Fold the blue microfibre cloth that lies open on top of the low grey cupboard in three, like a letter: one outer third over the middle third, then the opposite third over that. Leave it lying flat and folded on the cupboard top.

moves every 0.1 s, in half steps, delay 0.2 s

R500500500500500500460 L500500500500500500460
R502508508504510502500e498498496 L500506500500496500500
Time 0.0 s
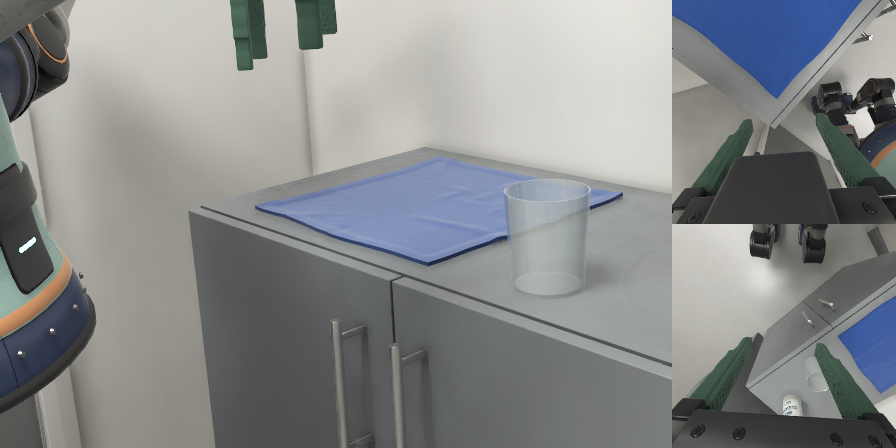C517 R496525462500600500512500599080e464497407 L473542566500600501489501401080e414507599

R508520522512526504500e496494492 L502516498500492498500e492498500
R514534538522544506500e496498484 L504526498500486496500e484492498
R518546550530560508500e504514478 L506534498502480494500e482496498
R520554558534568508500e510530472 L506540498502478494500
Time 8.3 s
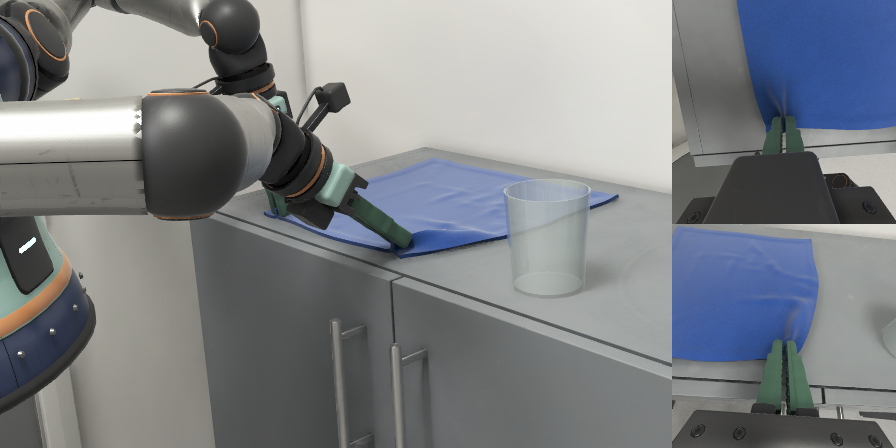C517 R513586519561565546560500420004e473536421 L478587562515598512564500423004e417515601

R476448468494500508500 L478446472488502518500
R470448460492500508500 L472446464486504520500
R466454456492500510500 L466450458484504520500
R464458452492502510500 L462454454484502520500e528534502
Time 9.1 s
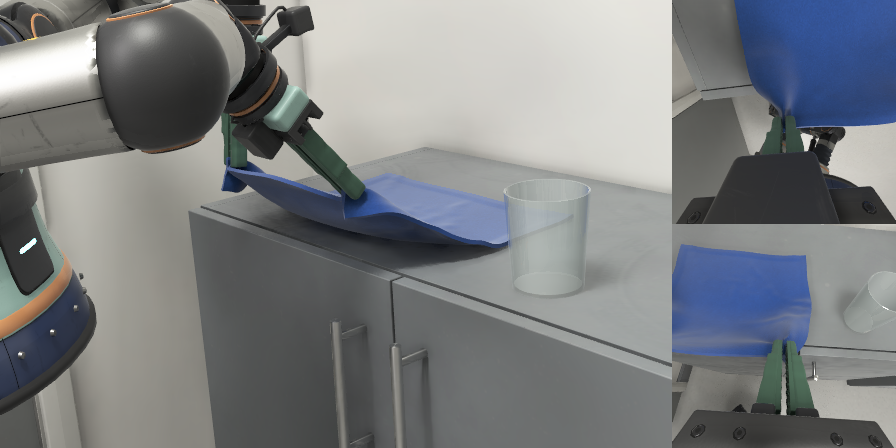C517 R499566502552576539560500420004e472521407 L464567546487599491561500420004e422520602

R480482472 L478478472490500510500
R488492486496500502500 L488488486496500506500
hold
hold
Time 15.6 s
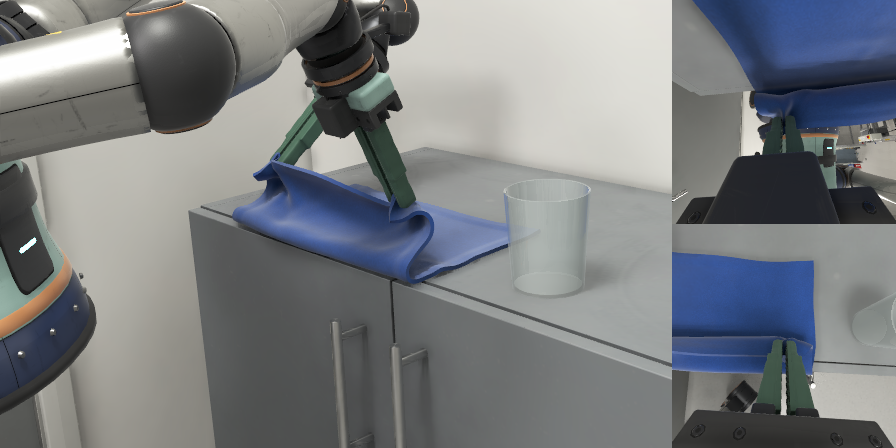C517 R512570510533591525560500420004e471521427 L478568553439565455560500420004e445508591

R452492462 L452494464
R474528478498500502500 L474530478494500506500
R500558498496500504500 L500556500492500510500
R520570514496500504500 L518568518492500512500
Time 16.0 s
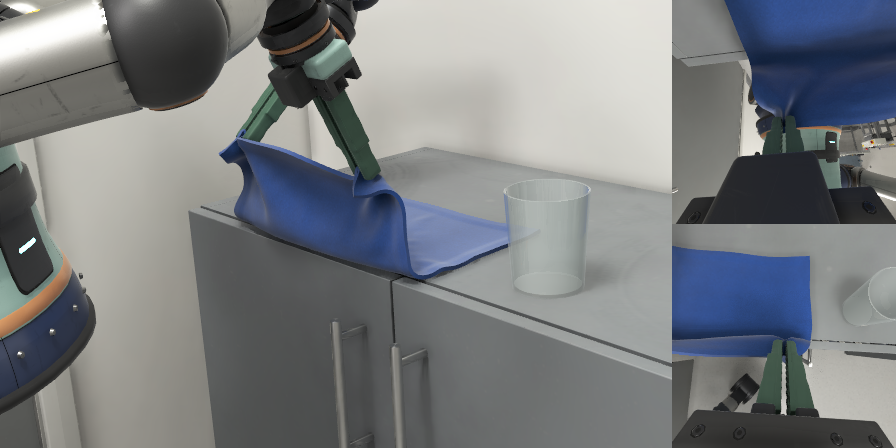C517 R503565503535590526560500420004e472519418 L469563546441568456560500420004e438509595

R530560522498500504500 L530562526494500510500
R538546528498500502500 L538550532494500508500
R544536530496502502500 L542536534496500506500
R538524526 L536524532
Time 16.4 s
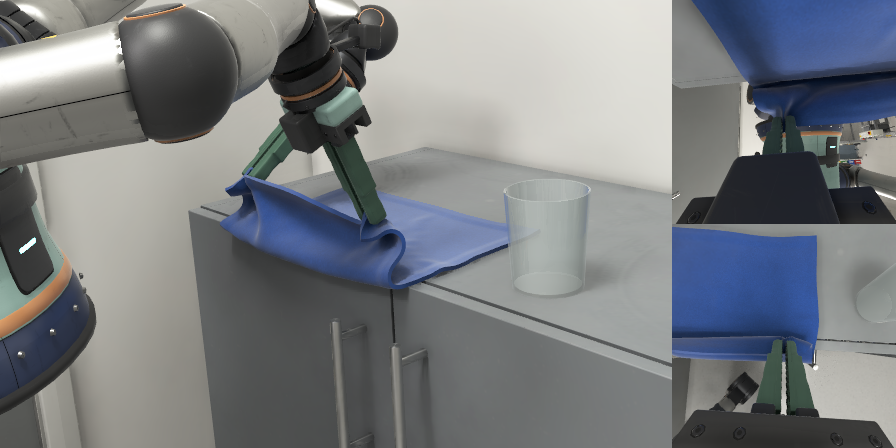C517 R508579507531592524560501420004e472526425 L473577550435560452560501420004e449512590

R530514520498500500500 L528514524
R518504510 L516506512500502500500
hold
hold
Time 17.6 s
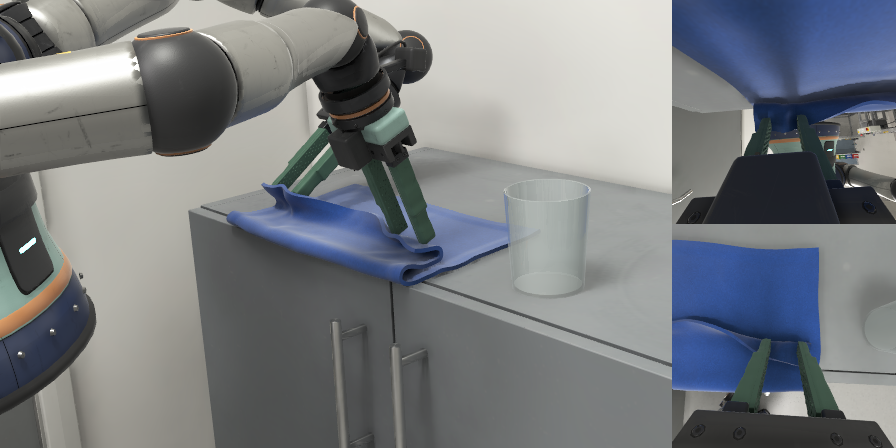C517 R517582512529593522559500420040e471528434 L481581557434557451560500420040e456515587

R520466508508498490500 L514468518506502492500
R524456514516496480500 L522458520512504482500
R542456532524494470500 L540460534518504472500
R562466550530492464500 L562470552524504466500
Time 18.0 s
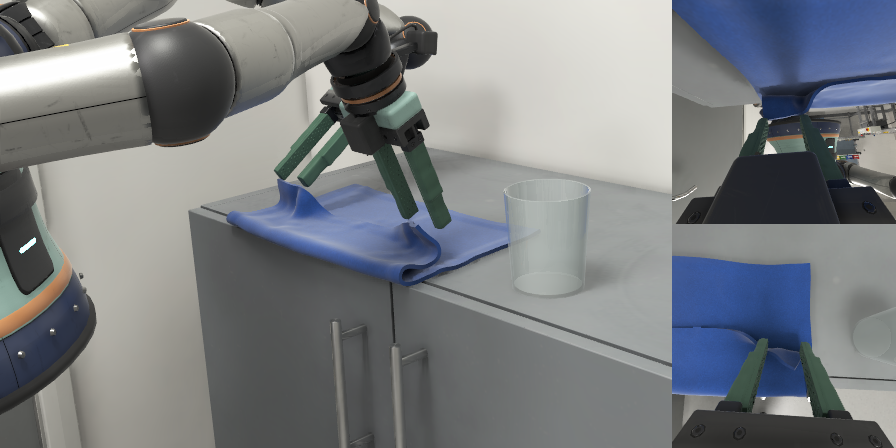C517 R521577513534590526560500420040e471526432 L484575561436562454559500419040e454511587

R570488560534490460500 L576488562526504464500
R570508560536490460500 L576508562526506464500
R558532552532492464500 L560534552524506468500
R544546538526492468500 L544552538520504472500
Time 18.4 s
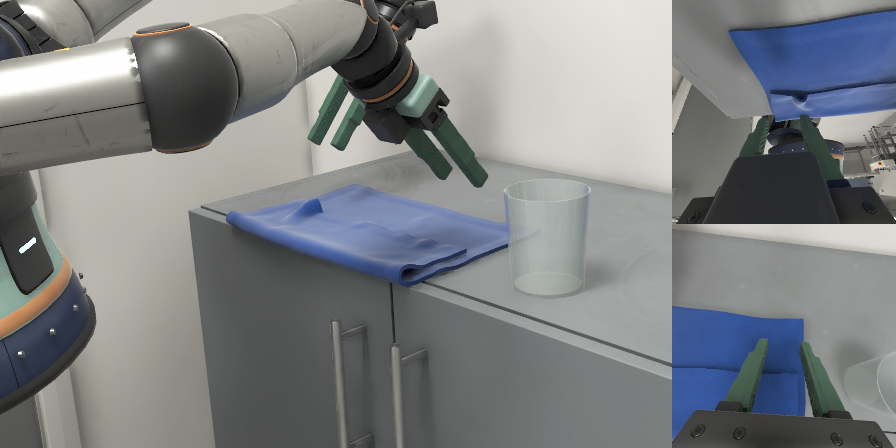C517 R534571524554569547565501424040e471532432 L497570572454583468556499417040e455507584

R528544526516494480500 L526552524512502482500
R518534516 L516540514
R510520510502500498500 L506522508
L502506502
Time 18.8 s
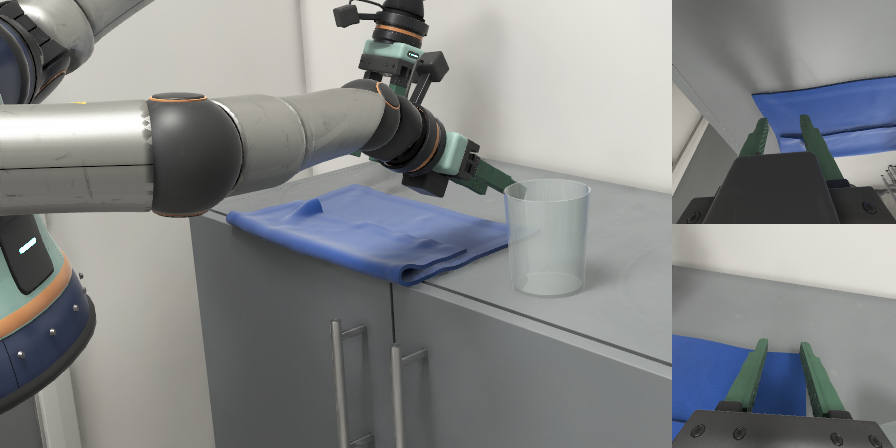C517 R543580531563550559569500428040e470542435 L506580579468593479554500416040e456509585

hold
L500500500
hold
R500504500
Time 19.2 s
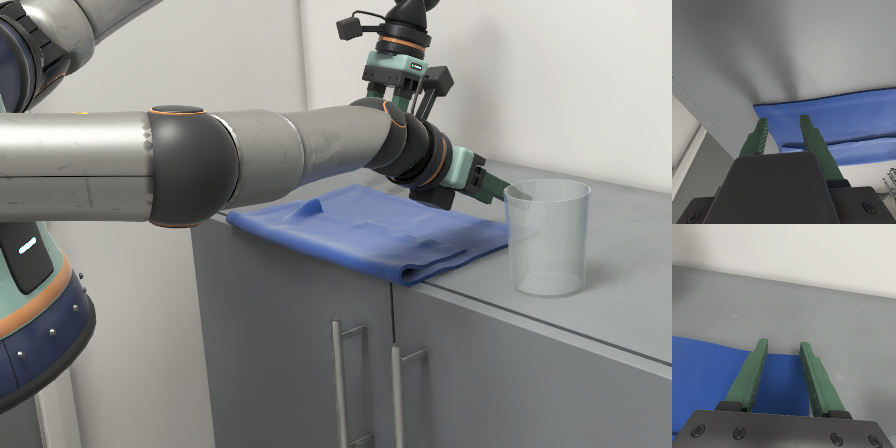C517 R544582532563550560569500428040e469543436 L507581580469593479554500416040e456509584

R500510502500498500500
R500512502
R502512502
R502512502500498500500
R500512502
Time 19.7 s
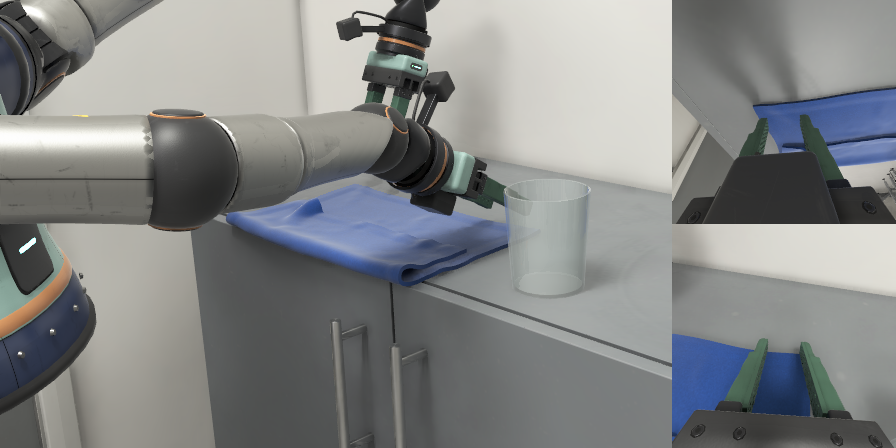C517 R544584532563550560570500428040e469544437 L507581580469593479554500416040e456509585

R500510502
R500508502
R500508500
R500510498
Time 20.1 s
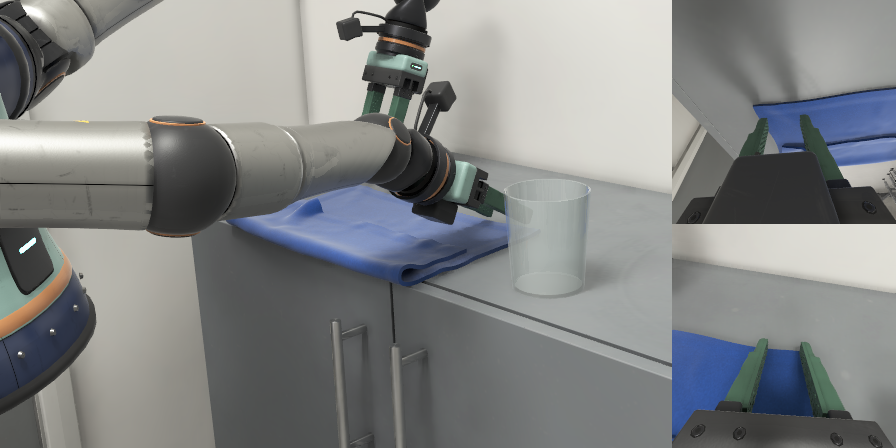C517 R544586533562550561570500429040e468545438 L507581580469593479554500416040e456509585

R500510500
R502510500500500502500
R500510500
R500510500
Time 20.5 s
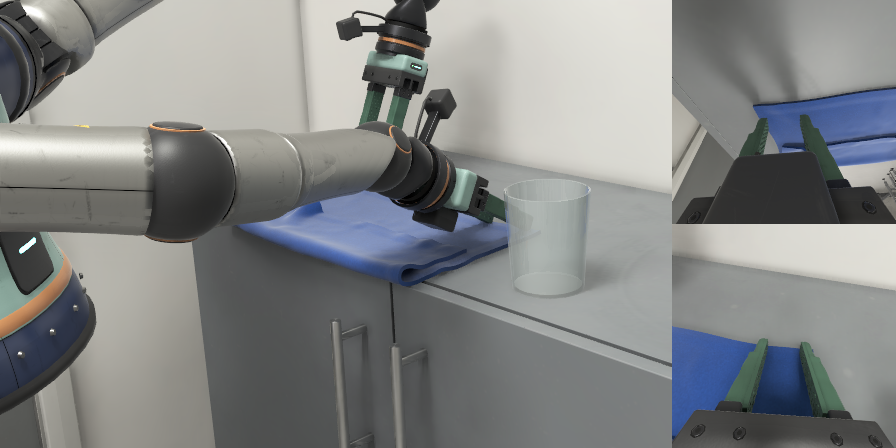C517 R544588533562550561570500429040e468546438 L507581580469593479554500416040e456509585

R500500500500500500500
hold
hold
R500502500
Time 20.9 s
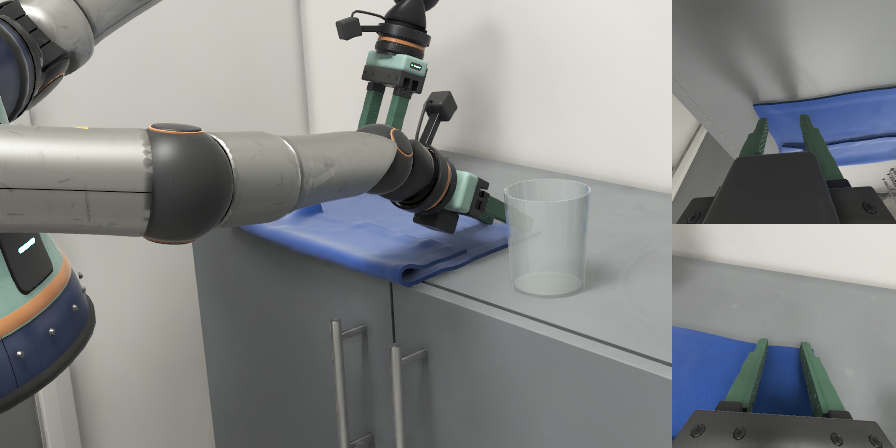C517 R544588533562550561570500429040e468546438 L507581580469593479554500416040e456509585

hold
hold
R500504498498500500460
hold
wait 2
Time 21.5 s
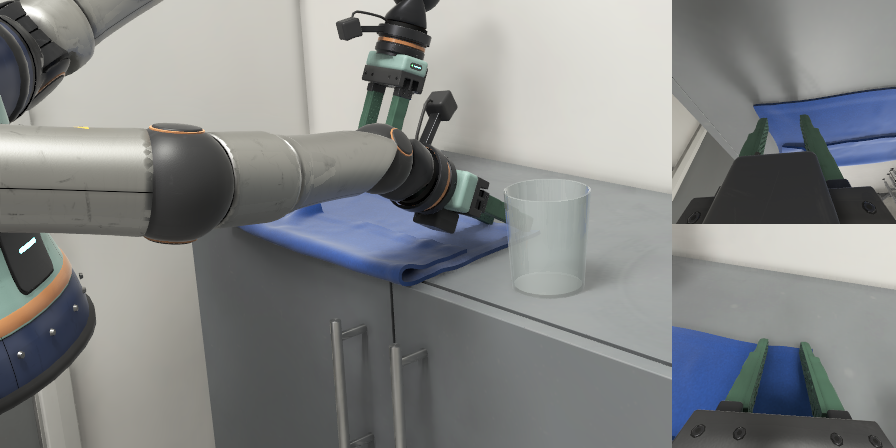C517 R544588533562550561570500429026e468546438 L507581580469593479554500416040e456509585

hold
hold
hold
hold
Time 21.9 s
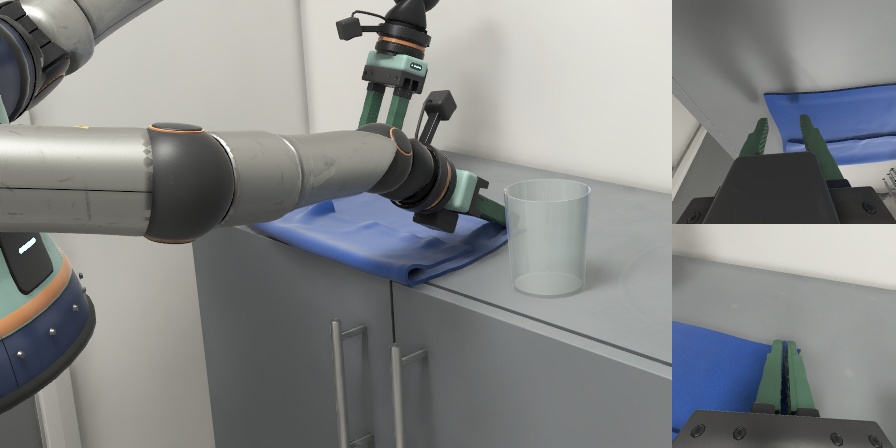C517 R544588533562550561570500429004e468546438 L507581580469593479554500416040e456509585

hold
R500504500 L502502500
L504506498500502500500
R500502502 L506508496500504500500
R498500502500500502500 L508508496500506500500
R498500502 L508508498500506500500
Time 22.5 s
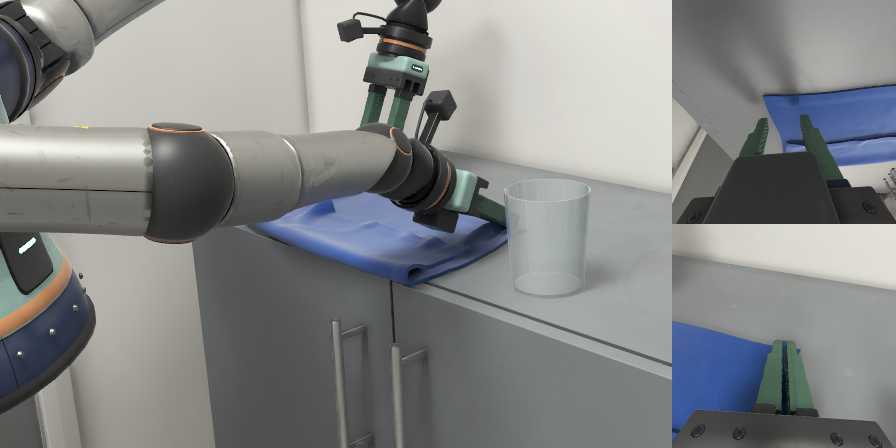C517 R544588533562550561570500429004e468546438 L507582579468593480553500415040e457509584

R498500502 L508508498500504500500
R498498502 L506508498500504500500
R498496502 L506508496500504500500
R498496502 L506508496502504500500
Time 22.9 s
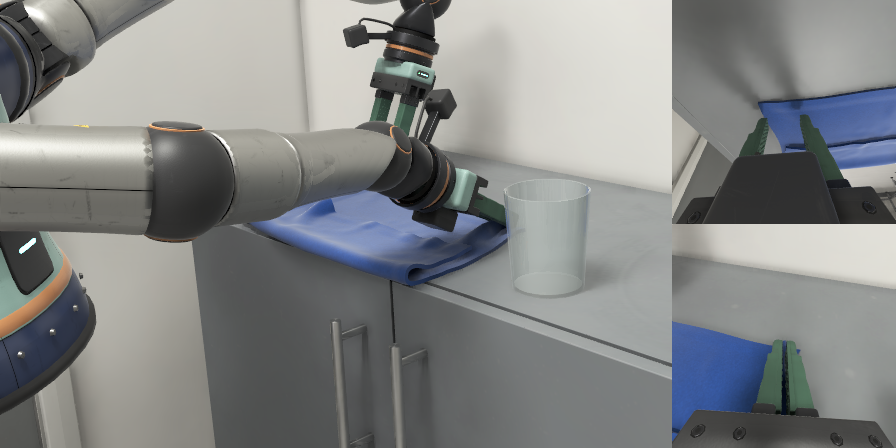C517 R544588533561550561570500429004e468546438 L509584579467593481550500413040e459510582

L508508496502506500500
R498498502 L506508498
L502508500
R500498502 L500508500
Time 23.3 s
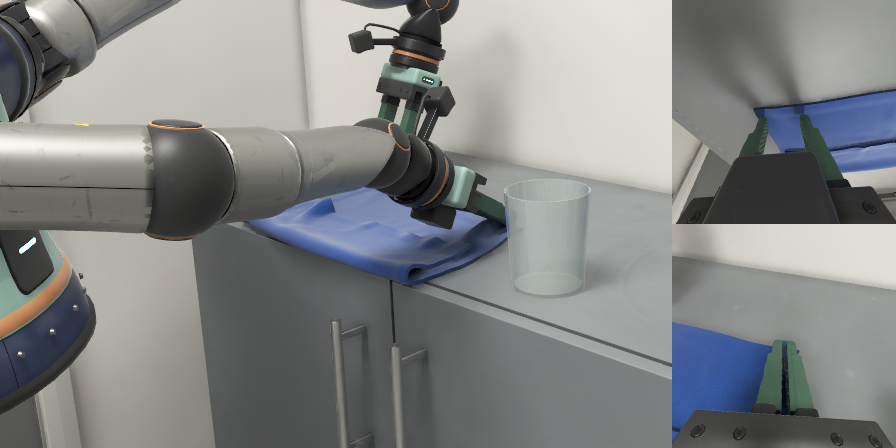C517 R544587533561550561570500429004e468546438 L510586578466593483547500411040e461511581

L500508500
L500510500
L500510500
L500508500
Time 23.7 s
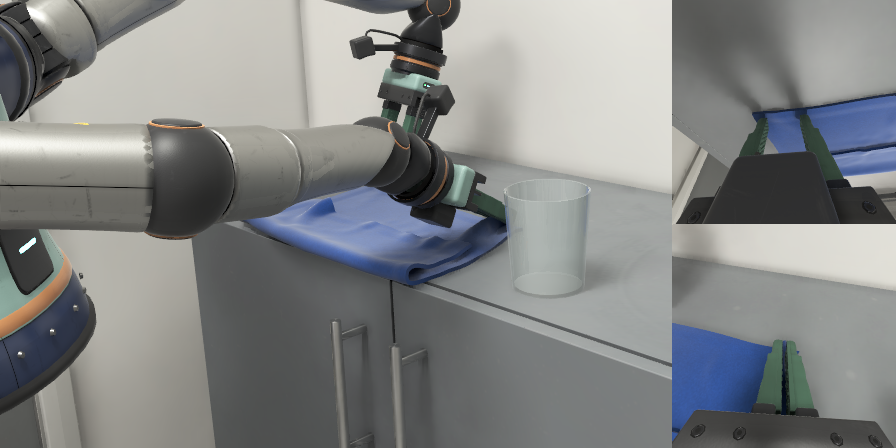C517 R544587534561550561570500429004e468545439 L510588578467593483547500412040e461512581

L500510500
L500512500
L500500500
hold
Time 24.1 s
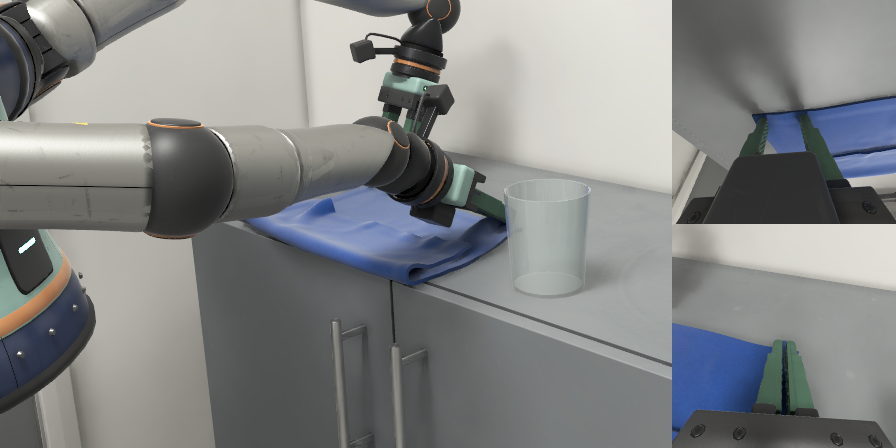C517 R543587534562550561570500429004e468545439 L510588578467593483547500412040e462512581

hold
hold
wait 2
R496498506 L500504502500500500490
R492498512 L500504502500500500490
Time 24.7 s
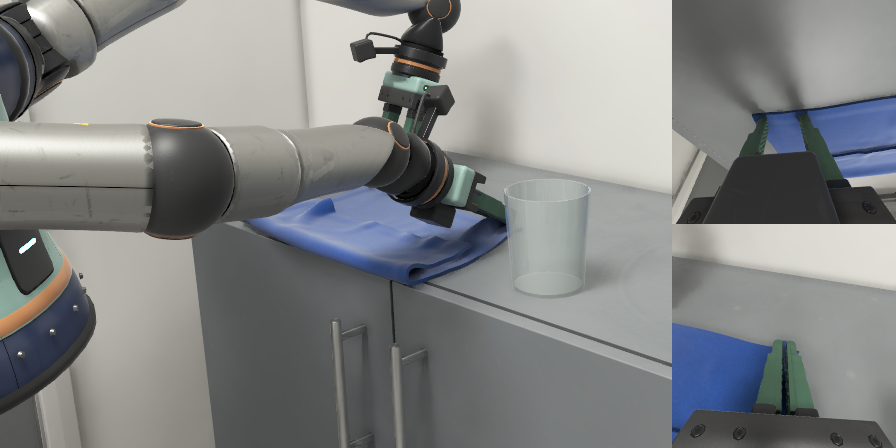C517 R544587534561550561570500429004e468545439 L510588578467593483547500412040e462512581

R490500514 L500504500500500500490
R494500510 L498504500500500500490
R496500504 L498504500500500500490
L500504502500500500490
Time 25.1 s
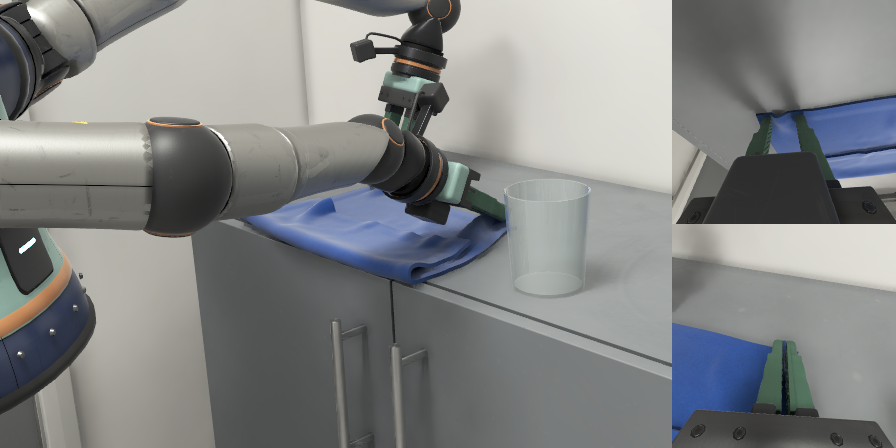C517 R542587536561550561570500429004e467545440 L510588578467593483547500412020e462512581

L500504502500500500492
L500504500500500500495
L500504500500500500495
hold
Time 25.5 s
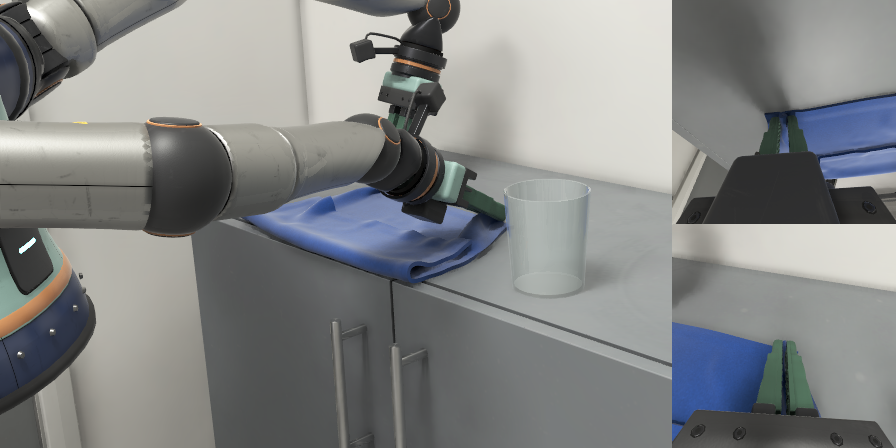C517 R542586536561550561570500429004e468545440 L510588578467593482547500412006e461512581

hold
R506492502502500498500 L504494502504500494500
R510480504 L508482504508498488500
R512468506504502496500 L512470504510498482500
